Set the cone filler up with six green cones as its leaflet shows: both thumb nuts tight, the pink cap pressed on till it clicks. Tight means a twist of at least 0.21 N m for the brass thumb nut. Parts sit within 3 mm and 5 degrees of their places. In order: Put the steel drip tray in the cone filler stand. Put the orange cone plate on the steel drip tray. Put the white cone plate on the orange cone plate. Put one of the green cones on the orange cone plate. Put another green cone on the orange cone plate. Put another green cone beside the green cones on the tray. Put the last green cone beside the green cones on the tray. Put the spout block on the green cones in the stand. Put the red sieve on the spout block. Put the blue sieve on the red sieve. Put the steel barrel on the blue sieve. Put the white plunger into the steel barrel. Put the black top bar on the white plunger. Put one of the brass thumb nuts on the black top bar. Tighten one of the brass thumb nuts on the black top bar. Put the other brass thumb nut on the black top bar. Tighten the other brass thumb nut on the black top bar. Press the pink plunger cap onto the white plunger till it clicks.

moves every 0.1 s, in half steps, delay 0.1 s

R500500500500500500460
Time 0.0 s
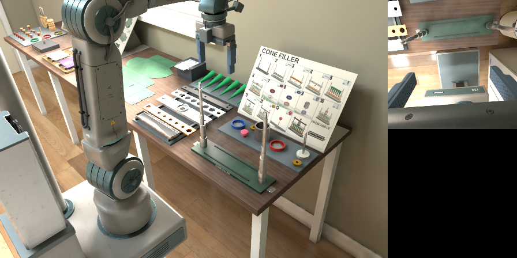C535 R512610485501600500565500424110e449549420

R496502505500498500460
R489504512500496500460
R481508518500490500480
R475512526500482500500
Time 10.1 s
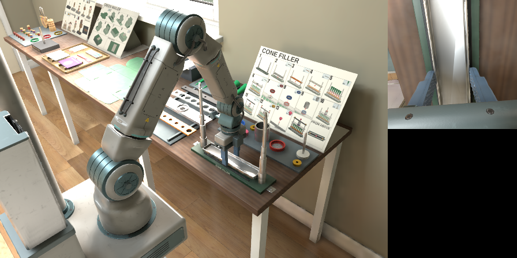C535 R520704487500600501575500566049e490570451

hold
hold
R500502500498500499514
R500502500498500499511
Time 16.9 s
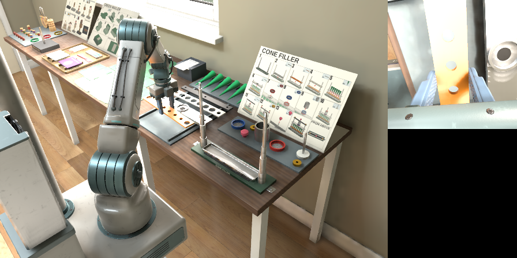C535 R460689558500600501583499556045e455579481

R518416449500550500500
R519412445500556500500
R523412443499558502500
R529414440499558502500
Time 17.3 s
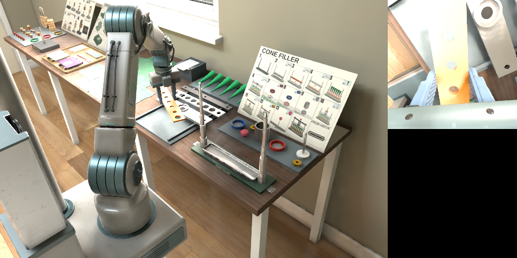C535 R464670547501600501598499520045e451566467

R531418437497558500500
R533420436498558499500
R535422435500558500500
R538422432499558502500
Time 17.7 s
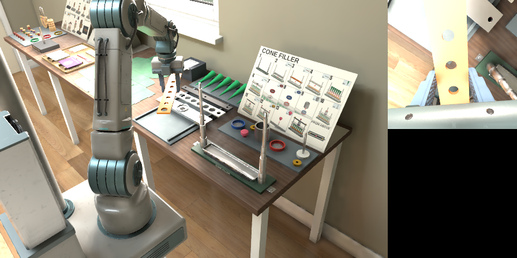C535 R472652533501600501597499476045e449557451

R544426432497558500500
R547432432498560499500
R548440433500562500500
R548446436500562500500
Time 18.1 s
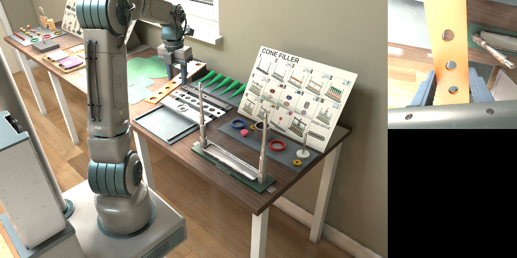C535 R482637518501600500577500436045e449551437

R550454440498560499500
R553460443497560500500
R555468447499560502500
R555478452500560500500
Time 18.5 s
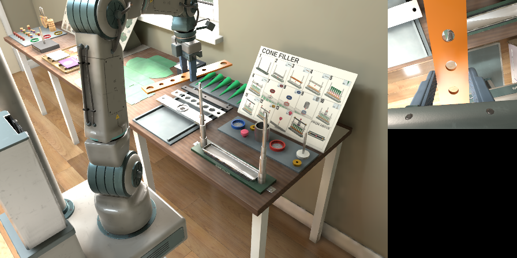C535 R493627504500600499539499408045e449550429

R554486457500562500500
R553492458500562500500
R551498463500560500500
R550504467498560499500
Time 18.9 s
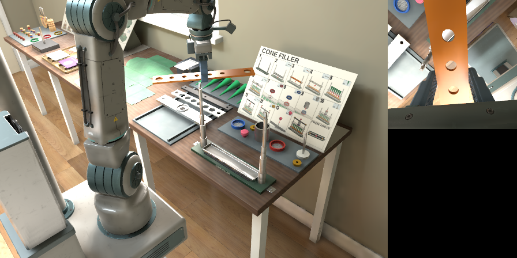C535 R505625494500600500493500400045e450549426

R546512474498562499500
R544518477500560500500
R540520482500554500500
R537522485501550498500
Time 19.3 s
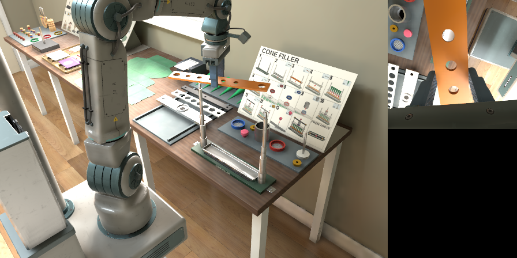C535 R515628487499600499449499414045e453550429

R530524489501540498500
R524524491500530500500
R515522495500520500500
R511518496498510499500
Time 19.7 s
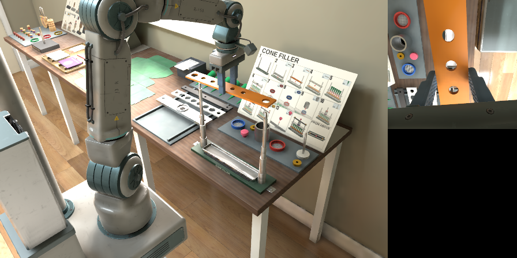C535 R521633485500600499427499432045e455551432

R505508497498504499500
R501502498500502500500
hold
hold
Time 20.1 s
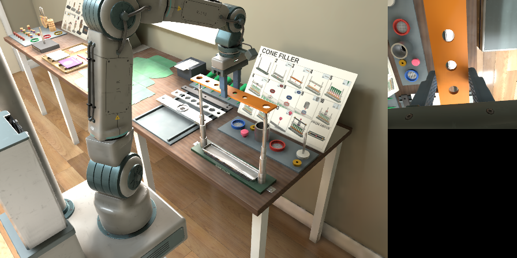C535 R522635484500600499425499434045e455551433

R500510500
R500524500
R500542500
R500556500
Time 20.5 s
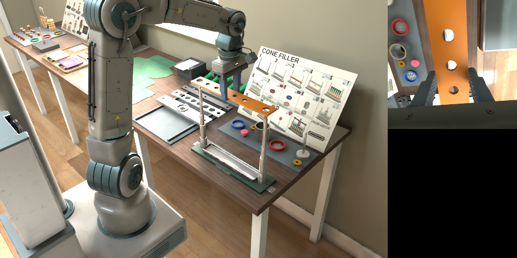C535 R522640484500600499425499434045e456552434

R502562501e506508527
R503564500
R500564500
R500564500
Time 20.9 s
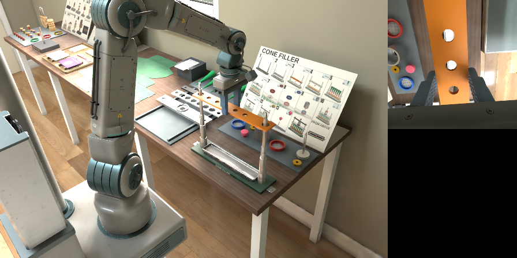C535 R522654485500600499425499434045e458554440

R500564500
R500564500
R500564500
R498562499
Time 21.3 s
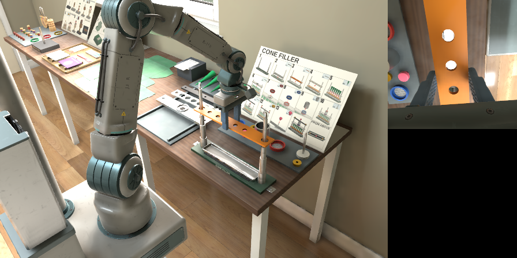C535 R522669485500600499425499434045e462557447

R498558499
R498550499
R498534499
R499520502
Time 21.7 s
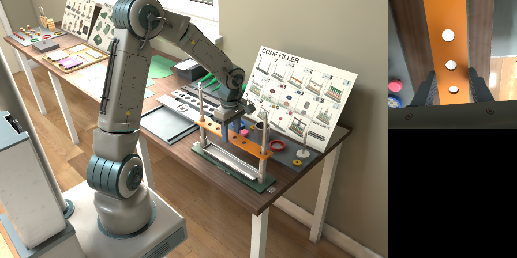C535 R522680484500600499425499434045e466560452

R500514500
R500512500
R500506500
hold
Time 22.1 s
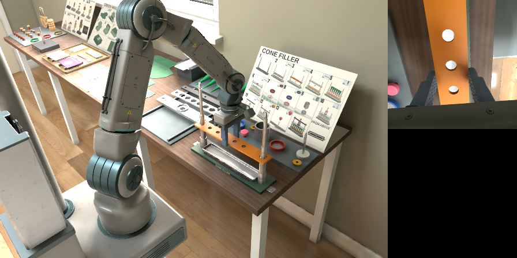C535 R522682485500600499425499434045e467561454

hold
R500508500
R500522500
R500538500
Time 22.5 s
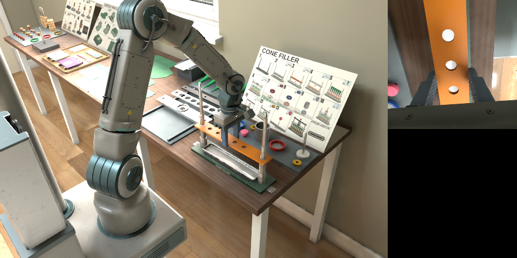C535 R522685485500600499425499434045e468562455

R500550500
R500546500
R500538500
R500524500
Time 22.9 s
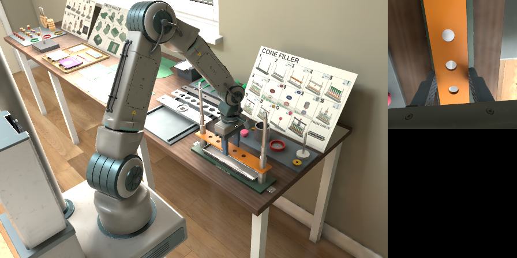C535 R522694485500600499425499434045e472566460

R500514500
R500506500
hold
hold
R501502498500500500514
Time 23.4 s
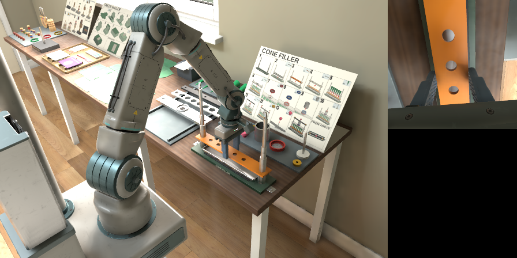C535 R522696485500600499425500434045e473567460

R501502498500500500511
hold
hold
hold
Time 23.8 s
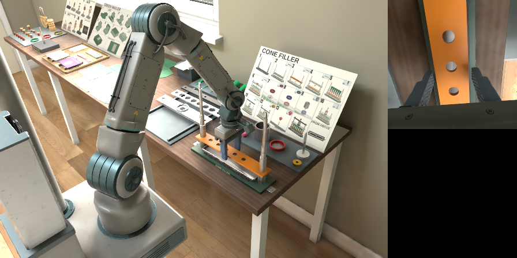C535 R522697485500600499425500434056e473567460

hold
R500496500
R500486500e497486503
R500470500e497470503
R500458500e497458500
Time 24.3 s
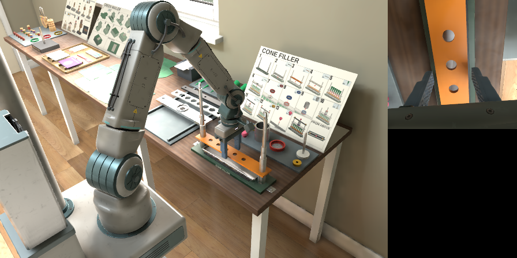C535 R522693485500600499425500434056e473564461

R500448500e494454495
R500452500e495456496
R500460500e500460500
R500462500e500460500
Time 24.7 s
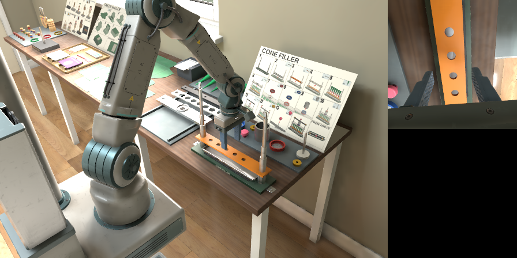C535 R522683485500600499425500434056e472555460

R500460500e500460500
R500460500e500460500
R500460500e500460500
R500462500e500460500
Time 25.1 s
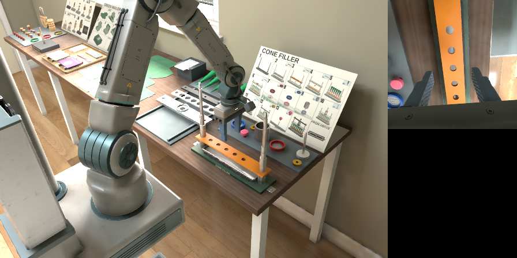C535 R522674485500600499425500434056e472546460

R500466500e503462503
R500478500e508470507
Re505486504
hold
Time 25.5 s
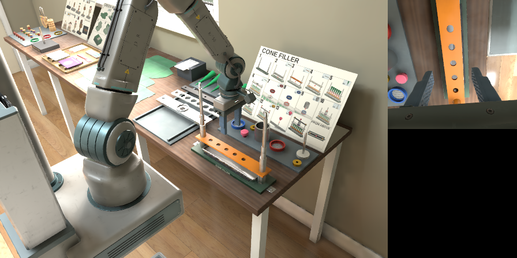C535 R522669485500600499425500434056e473540461

hold
hold
hold
R500486500
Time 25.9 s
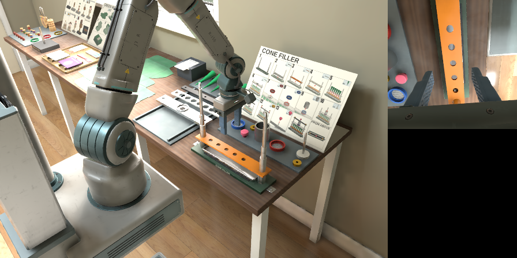C535 R522669485500600499425500434056e473540461

R500468500
R501440498
R501418498
R500402500
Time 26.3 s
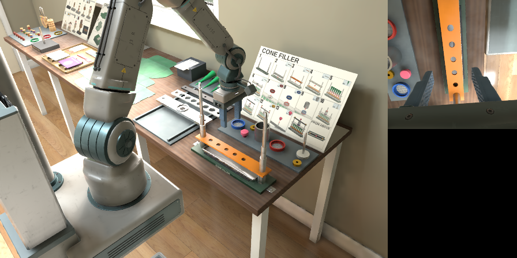C535 R522657485500600500425500434056e468535455

R500394500
R500398500
R500408500
R500434500
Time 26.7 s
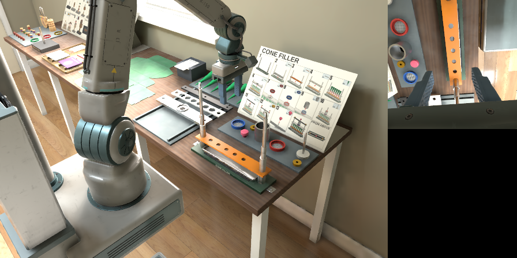C535 R522635485500600500425500434056e460528444

R500460500
R500482500
hold
hold
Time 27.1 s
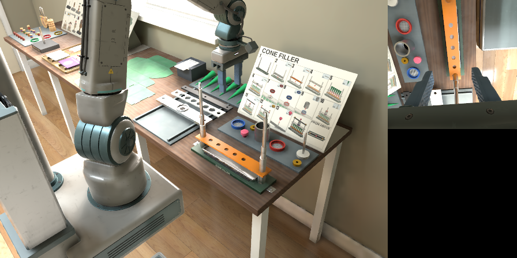C535 R522630485500600499425500434056e458527441

hold
B500500501
B500500505
B501500510
B501500517
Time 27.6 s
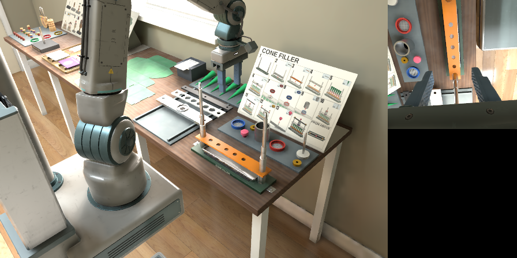C535 R521630486500600499426500433056e458527442

B501500522
B502500527
B502500532
B502500537
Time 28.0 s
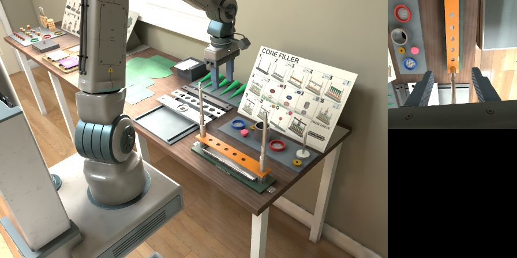C535 R515630493500600499431499428056e456527444

B503500541
B503500545
R500500503 B503500550
B504500555
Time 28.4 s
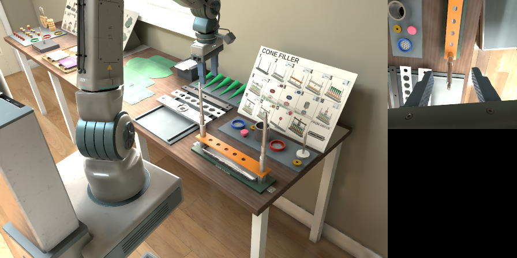C535 R502630505500600499442499419056e450527448

R497500500500498500500 B504500559
R500500500 B504500562
B504500566
B505500569
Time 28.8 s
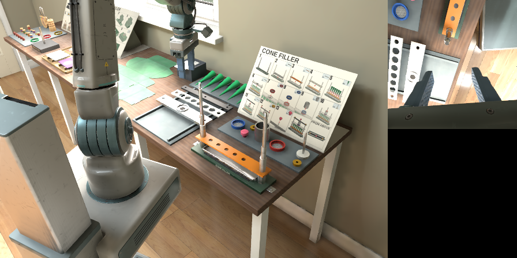C535 R483629518500600499459499409056e443527452

B505500573
B505500576
B505500578
B505500580
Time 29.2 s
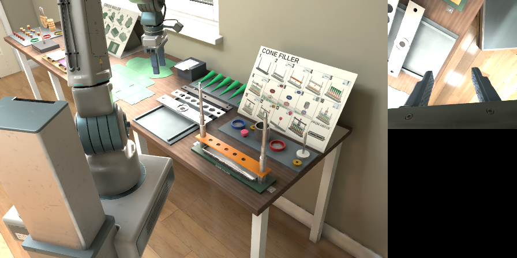C535 R457629528500600499480499402056e433527455

B506500583
B506500585
B506500586
B505500586
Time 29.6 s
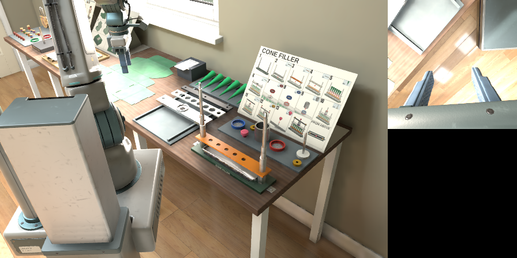C535 R426630533500600499505499400056e421527456

B506500587
B506501588
B506501588
B506501587
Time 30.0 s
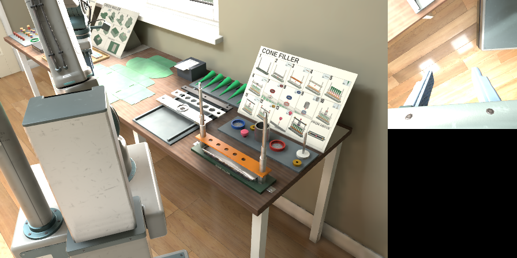C535 R394630529501600500531499405056e409527454

B506501585
B505501584
B505501583
B505501582
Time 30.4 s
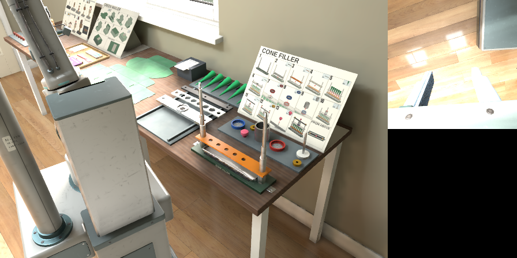C535 R365629517501600500554499416056e398527448

B506501579
B505500576
B505500573
B505500570
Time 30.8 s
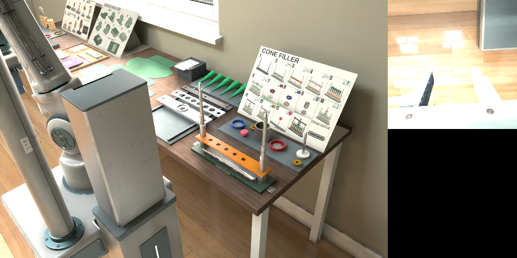C535 R342629501501600500572499431056e390527441

B505500567
B504500564
B504500560
B503500556
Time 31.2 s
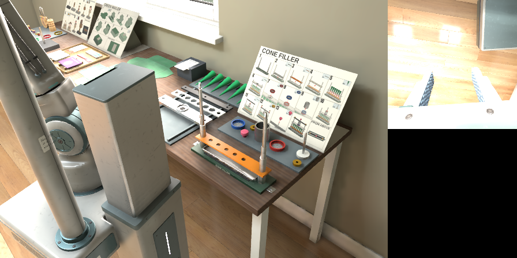C535 R326629483501600500584499446056e384527434

B503500551
B503500546
B503500542
R501500502 B503500537
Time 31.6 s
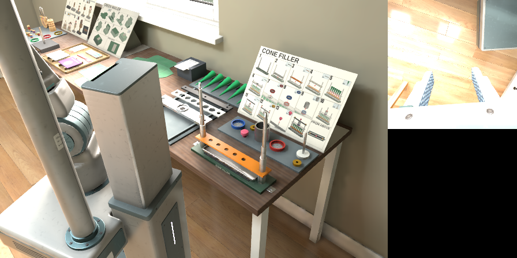C535 R316630468501600500591499459056e381527428

B502500533
B502500527
B502500522
B501500517
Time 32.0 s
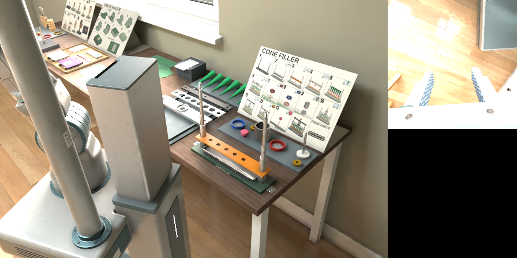C535 R311629458501600500594499467056e380527424

R501500502 B500500512
B500500506
B501500500
R498500501500502500500 B502500495
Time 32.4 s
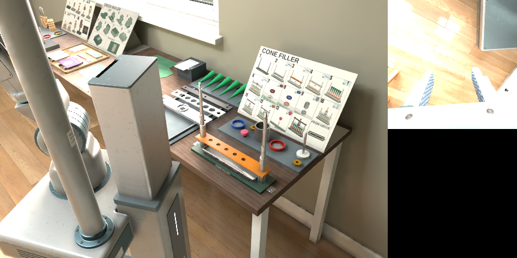C535 R310629456501600500595499469056e380527423

B503500489
B505500483
B507500477
R501502502 B509500472
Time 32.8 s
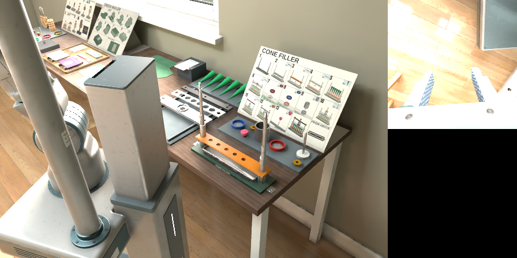C535 R310629462501600500593500464056e378527426

R501500502 B510500467
B512500462
R501500502 B513500457
B515500452
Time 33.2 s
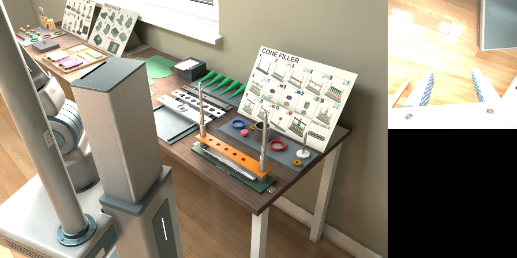C535 R311629477501600500589500454056e374527433

B516499448
B518499443
B519499439
B520499436
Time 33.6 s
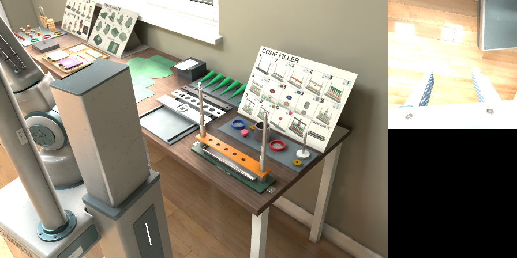C535 R316630498501600500580499440056e371527445

B521499432
R501500502 B523499428
B524498425
B524498422
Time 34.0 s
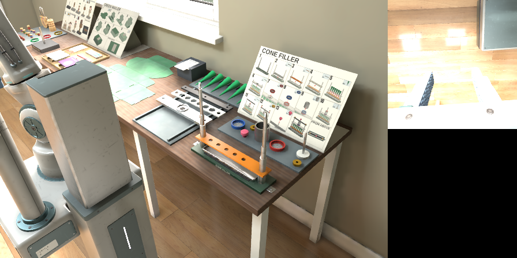C535 R326630525501600500565499424056e368527461

B525498420
B526498419
B526498417
B526498415
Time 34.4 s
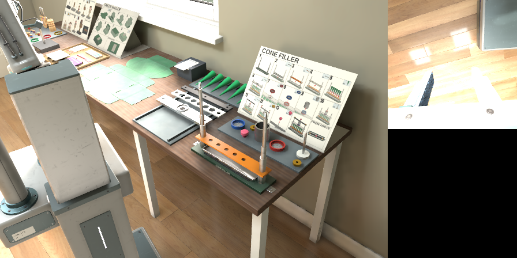C535 R345630551501600500544499410056e370527478

B527498414
B527497414
B527497414
B527497416
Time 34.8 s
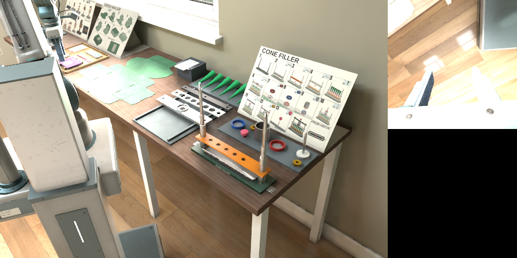C535 R372630573501600500519499402056e377527496

B527498418
B526498419
B526497418
B525497419
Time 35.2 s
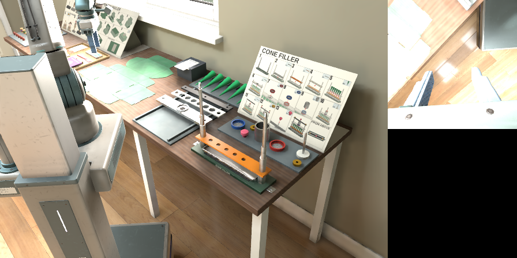C535 R402630587500600499494499400056e388527511

B525498423
B524498428
B523498428
B522498430
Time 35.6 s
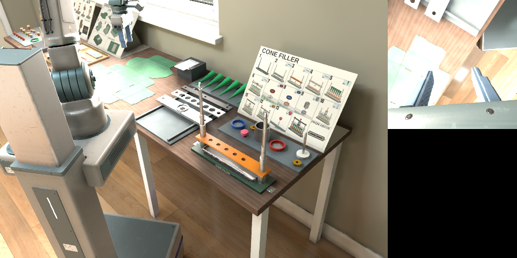C535 R432630593500600499471499404056e401527523

B521498434
B520498438
B518498442
B517498447
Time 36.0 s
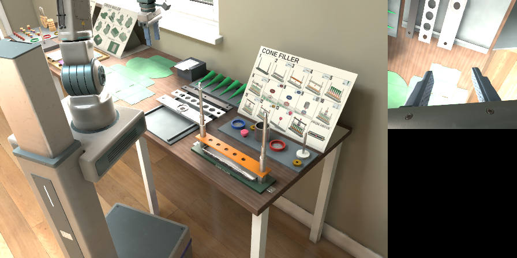C535 R458630592500600499453499412056e414527529

B515498451
B514498455
B513498460
B511499465
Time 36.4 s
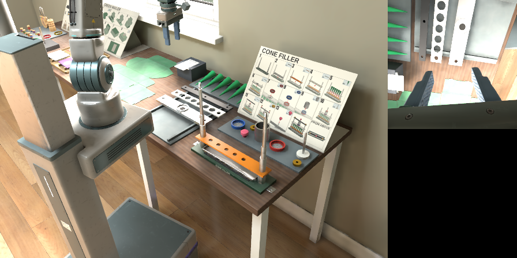C535 R476630588500600499441499419056e424527533

R498500501 B509499471
B508499475
B506499479
B504499485
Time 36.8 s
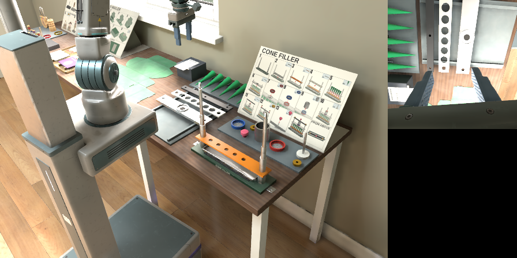C535 R486630586500600499435499424056e429527534

R498498501 B502499490
hold
hold
R499500499
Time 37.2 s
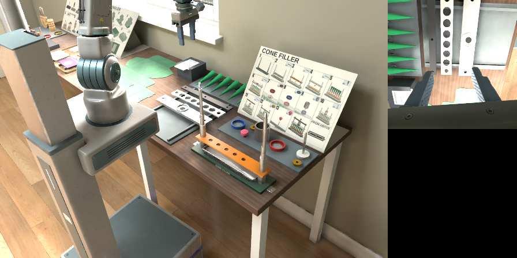C535 R487629585500600499434499425056e430527534

hold
hold
hold
B500500500 E497500
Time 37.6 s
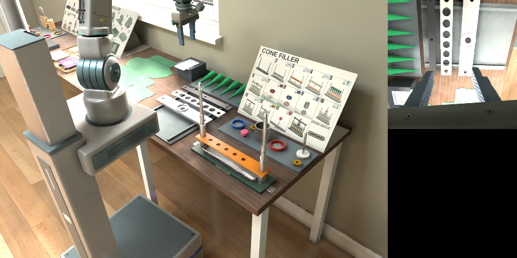C535 R487629585500600499434499425056e430527534

E479500
E449500
E418500
E399500
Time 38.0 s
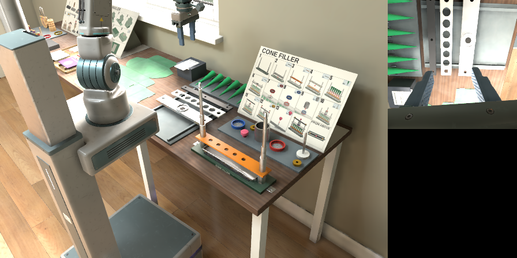C535 R487629585500600499434499425056e430527534

E400500
E422500
hold
hold
